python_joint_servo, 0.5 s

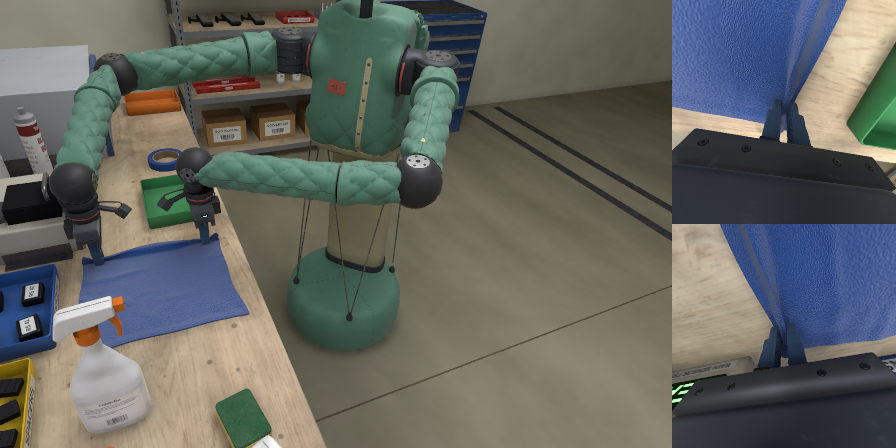R joints 87 46 -94 81 -92 83 -98, 907 -354 168, 0 0 -100, 72 69 0, 10. L joints 84 12 -92 92 -97 87 -146, 735 -175 168, 1 -1 -100, -72 -69 0, 10. Torso joints 666. Camera 1481 424 913, -76 -25 -60, -36 93 6
right.servo_j([1.511, 0.807, -1.633, 1.421, -1.602, 1.452, -1.716])
right.gripper.move(0.010)
left.servo_j([1.466, 0.203, -1.601, 1.604, -1.688, 1.512, -2.543])
left.gripper.move(0.010)
torso.move(0.666)

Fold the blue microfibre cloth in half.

right.servo_j([1.512, 0.798, -1.632, 1.413, -1.600, 1.455, -1.716])
right.gripper.move(0.005)
left.servo_j([1.470, 0.210, -1.599, 1.603, -1.684, 1.515, -2.551])
left.gripper.move(0.005)
